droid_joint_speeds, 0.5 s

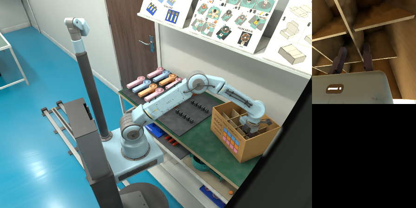R joints 14 54 -24 73 5 68 124, 622 -281 99, 0 0 -100, -9 -100 0, 43. Torso joints 530. Base. Camera -178 -881 1085, 32 71 -63, 89 -46 -7

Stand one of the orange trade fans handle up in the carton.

[-0.02, -0.29, 0.01, -0.08, -0.30, 0.40, -0.17, 0.40, -0.001, 0.000, 0.000, 0.000]
